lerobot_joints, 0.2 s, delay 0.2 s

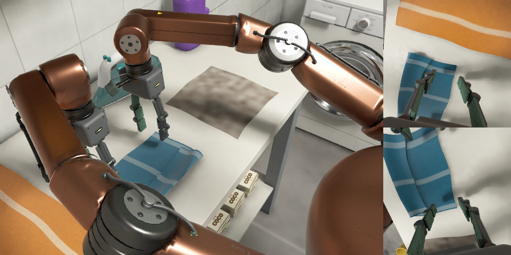R joints 135 27 -111 37 -44 99 -56, 735 29 56, -11 0 -99, 99 0 -11, 66. L joints 134 57 -111 57 -54 98 112, 735 220 57, -11 1 -99, 99 0 -11, 66. Torso joints 120. Camera 245 549 727, 41 -60 -69, -82 -57 0
{"right_j1.pos": 135.0, "right_j2.pos": 26.7, "right_j3.pos": -110.7, "right_j4.pos": 36.9, "right_j5.pos": -44.0, "right_j6.pos": 99.0, "right_j7.pos": -56.5, "right_grip.pos": 47, "left_j1.pos": 134.0, "left_j2.pos": 56.8, "left_j3.pos": -111.1, "left_j4.pos": 57.4, "left_j5.pos": -53.9, "left_j6.pos": 97.8, "left_j7.pos": 112.2, "left_grip.pos": 48, "t1.pos": 120.5}

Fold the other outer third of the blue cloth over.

{"right_j1.pos": 133.5, "right_j2.pos": 28.0, "right_j3.pos": -110.2, "right_j4.pos": 41.5, "right_j5.pos": -45.2, "right_j6.pos": 95.3, "right_j7.pos": -54.7, "right_grip.pos": 47, "left_j1.pos": 132.0, "left_j2.pos": 57.9, "left_j3.pos": -110.7, "left_j4.pos": 60.8, "left_j5.pos": -54.6, "left_j6.pos": 94.3, "left_j7.pos": 113.0, "left_grip.pos": 48, "t1.pos": 120.4}
